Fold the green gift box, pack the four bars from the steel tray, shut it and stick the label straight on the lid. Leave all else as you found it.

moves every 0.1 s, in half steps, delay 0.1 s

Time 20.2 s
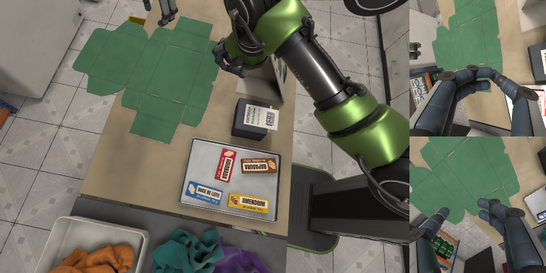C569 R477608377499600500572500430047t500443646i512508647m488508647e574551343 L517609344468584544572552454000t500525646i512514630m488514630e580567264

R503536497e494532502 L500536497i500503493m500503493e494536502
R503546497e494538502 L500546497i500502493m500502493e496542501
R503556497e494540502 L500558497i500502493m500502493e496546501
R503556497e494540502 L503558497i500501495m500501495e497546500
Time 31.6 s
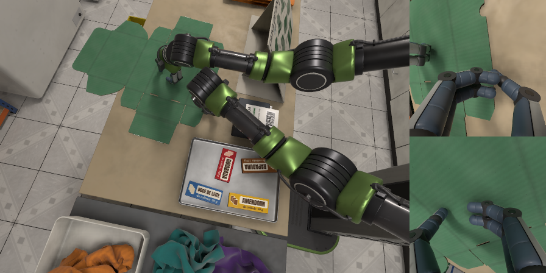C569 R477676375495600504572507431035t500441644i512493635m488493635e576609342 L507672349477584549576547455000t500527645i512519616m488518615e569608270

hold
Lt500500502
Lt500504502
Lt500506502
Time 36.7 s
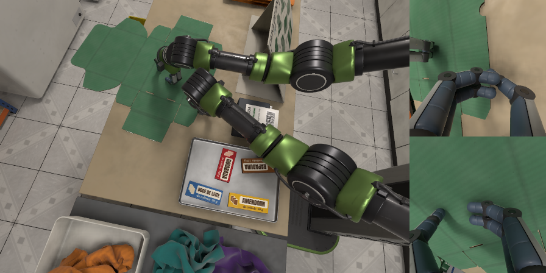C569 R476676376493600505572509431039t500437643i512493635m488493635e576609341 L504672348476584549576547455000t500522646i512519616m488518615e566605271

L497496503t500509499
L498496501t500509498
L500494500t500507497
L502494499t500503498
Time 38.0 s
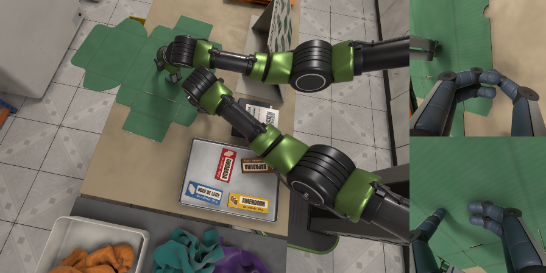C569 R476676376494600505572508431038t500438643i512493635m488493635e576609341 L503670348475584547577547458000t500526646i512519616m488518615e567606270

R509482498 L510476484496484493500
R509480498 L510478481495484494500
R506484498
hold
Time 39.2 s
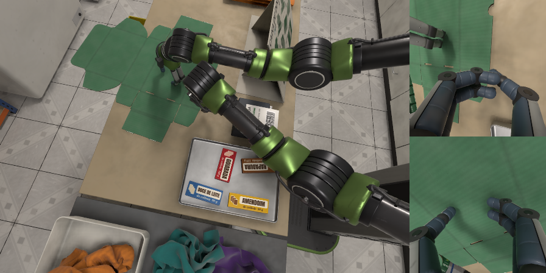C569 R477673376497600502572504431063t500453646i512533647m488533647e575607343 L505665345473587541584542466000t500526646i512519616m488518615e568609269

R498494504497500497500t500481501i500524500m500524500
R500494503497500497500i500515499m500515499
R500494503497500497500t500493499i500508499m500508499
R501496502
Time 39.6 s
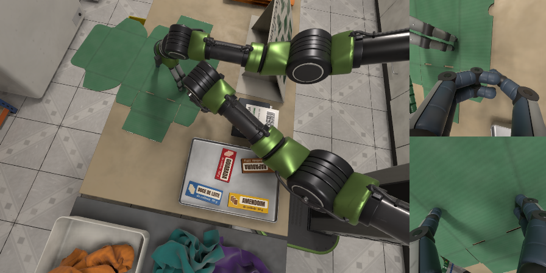C569 R476673378499600500572501431124t500428646i512570647m488570647e572602344 L505665345473587541584542466000t500526646i512519616m488518615e568609269

hold
Rt500499500
hold
hold
R505502496
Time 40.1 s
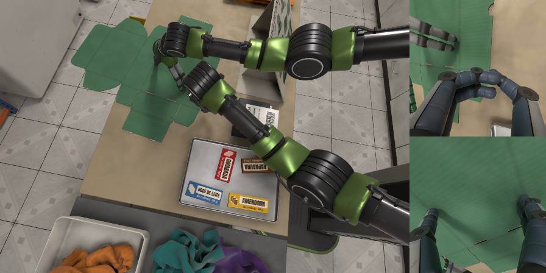C569 R476673378500600499572499431126t500425645i512573646m488574646e571600345 L505665345473587541584542466000t500526646i512519616m488518615e568609269

R505504496
R503506497
R504504499
R504506499
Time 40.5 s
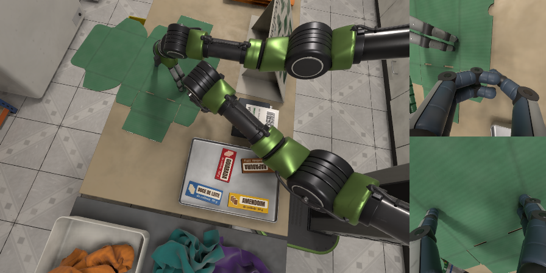C569 R476674378500600499572499431126t500425646i512574646m488574646e570599345 L505665345473587541584542466000t500526646i512519616m488518615e568609269

R506506498
R506508498
R505510496
hold
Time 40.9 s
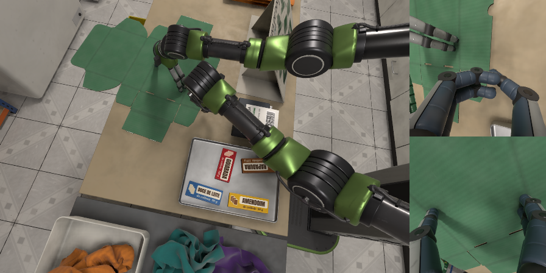C569 R475675378500600500572500431126t500425646i512574646m488574646e570598345 L505665345473587541584542466000t500526646i512519616m488518615e568609269

hold
R507508496499500498500i500499501m500499501
hold
hold
R508510488499498498500i500498501m500498501
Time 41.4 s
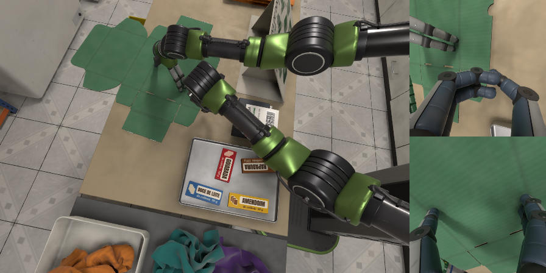C569 R475675378500600500572500431126t500425646i512575646m488575646e569596345 L505665345473587541584542466000t500526646i512519616m488518615e568609269

R508510482
R510510475499496498500i500498501
R511510472t500501500
R511510472500496500500
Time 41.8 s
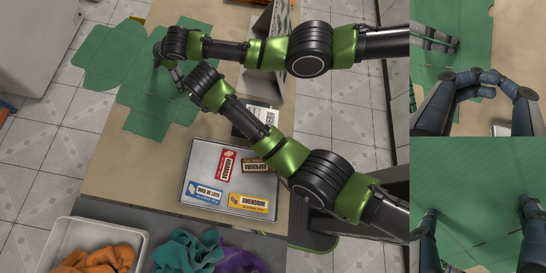C569 R475675377500600499573499432126t500422645i512574647m488574647e570598345 L505665345473587541584542466000t500526646i512519616m488518615e568609269

R508510472500496500500t500504501
R509510474500496500500
R510510475500496500500t500504502
R510510481t500504502
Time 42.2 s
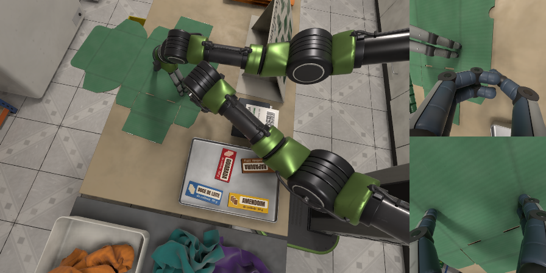C569 R476675373500600499575499434126t500423644i512573647m488574647e571602343 L505665345473587541584542466000t500526646i512519616m488518615e568609269

hold
Rt500505502
Rt500506502i500500499
Rt500506503
hold
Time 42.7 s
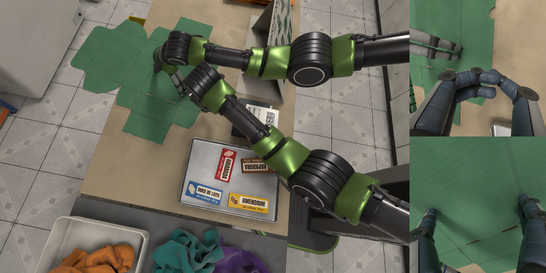C569 R476675372500600499575499434126t500423644i512573647m488574647e572604342 L505665345473587541584542466000t500526646i512519616m488518615e568609269

R506506492t500506503i500501500 L502502499503508503500
R506504492 L502508499505516506500
R506500492 L502512499507522508500
R506498495t500506502 L504514499507524508500
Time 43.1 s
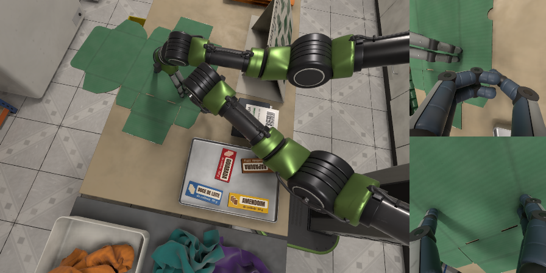C569 R476675372500600499575500434126t500424645i512574646m488574647e573604342 L505666345474586544581545462000t500526646i512519616m488518615e569609268

R505498503500504500500 L504514499505516506500
R505498515500506500500 L504516499503508503500
R501498523499510498500m500500499 L503518500
R500500524499510498500t500501501 L503518500
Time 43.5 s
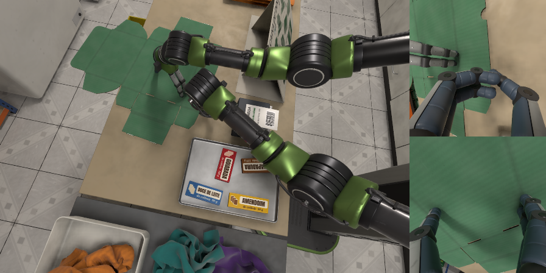C569 R476674373499600499574500433126t500429647i512575646m488574647e573605342 L505669346475584549576548456000t500526646i512519616m488518615e569611267

R500502518t500499500 L503514500
R504508507m500501500 L503508500
R506512500t500497499 L503504500
R509514498t500496498 L502504499
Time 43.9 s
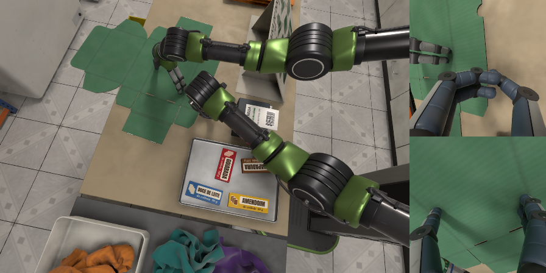C569 R475674376499600499572500430126t500429647i512575646m488574646e570599344 L505672346475584549576548456000t500526646i512519616m488518615e569611268

R509516498 L500506497
R507520499t500495498 L499508498
Rt500494498i500499501 L494506500
Ri500498501 L491506502
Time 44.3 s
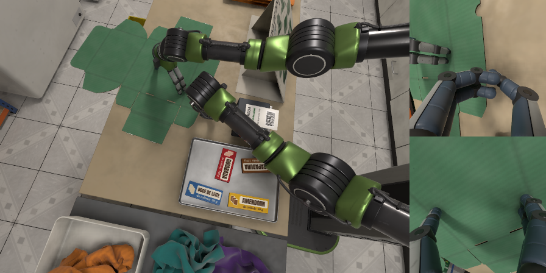C569 R475675376499600500571501430126t500429647i512576646m488575646e569596344 L506672346475584549576548456000t500525645i512519616m488518615e569610268

Rt500493497i500497501m500498501 L489506502t500503501
L490504504t500504501
Rm500497502 L490504504t500505502
Rt500495498i500496502 L490504504t500506502
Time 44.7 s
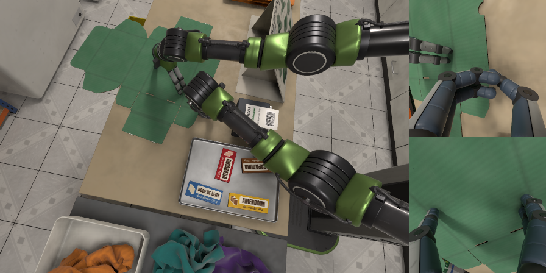C569 R475675376499600499571500430126t500425645i512576646m488576646e567594344 L504672346476584549576548456000t500525645i512519616m488518615e567608269

Ri500496502m500496502 Lt500506502
Rt500497499 Lt500505501
Ri500495502
Rt500499500 Lt500503500
Rm500496501 Lt500501500
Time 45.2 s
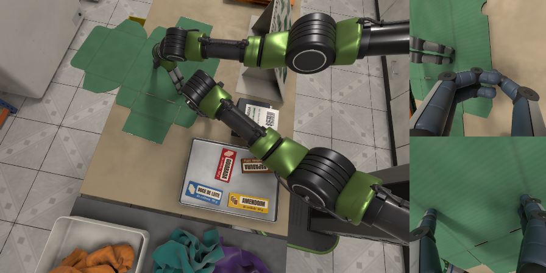C569 R475675376500600499571499430126t500422645i512575646m488575647e567593345 L503672347476584549576548456000t500527646i512519616m488518615e566606269

Rt500501500 Lt500492500
Ri500495502 Lt500494501
hold
Rt500502501
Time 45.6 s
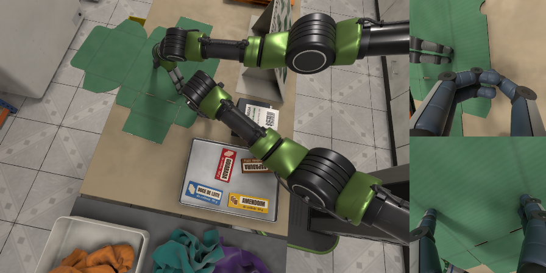C569 R475675376500600499571499430126t500422644i512575646m488575646e567594345 L504672346476584549576547455000t500523646i512519616m488518615e566606269

R509516498
Rt500503501i500495502
Rt500504502
Ri500494502m500496502
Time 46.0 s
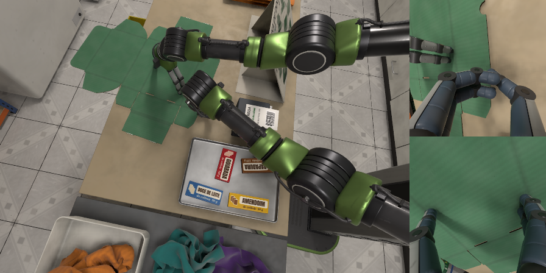C569 R475675376500600499571499430126t500422644i512575646m488574646e567594345 L504672346476584549576547455000t500523647i512519616m488518615e566606269

Rt500505502
Rt500505502
Rt500506502
hold
Rt500506503
R509516498502500499500t500507503
hold
Rt500507503m500495501
Rt500507503
L496502501
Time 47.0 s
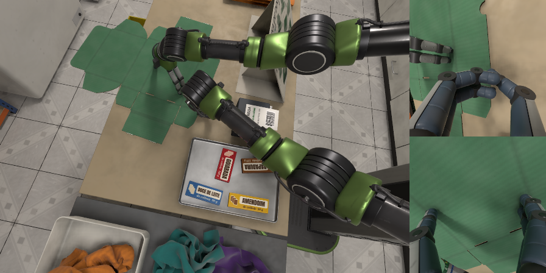C569 R475675376500600499571500430126t500423645i512575646m488574646e567594345 L504672346476584549576547455000t500523647i512519616m488518615e566606269

Rt500508504m500495502 L493500501
Ri500493503 L493496501
Rt500508504 L494494502
Rt500508503 L496492501
L496492501t500495500
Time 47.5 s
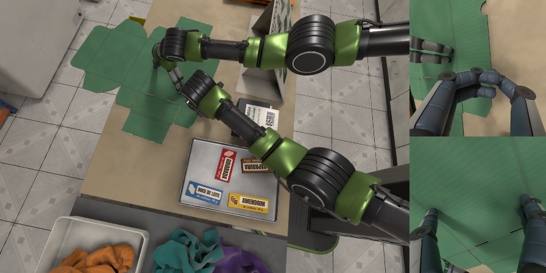C569 R474675376499600500571500430126t500424646i512575646m488574646e567594344 L503672346476584549576547455000t500525647i512519616m488518615e566606269

Ri500492503m500494503 L496494501
hold
hold
hold
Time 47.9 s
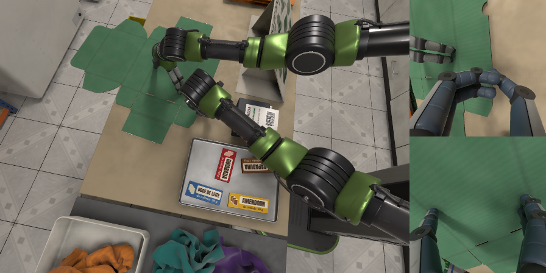C569 R474675376499600499571500430126t500425646i512575646m488575647e568594344 L503671347476584549576548455000t500526648i512519616m488518615e566606269

Rt500508502i500491503 L496496501t500493500
L496492501
Rm500494502 L494490502
L494488502
Rm500494502 L494486502
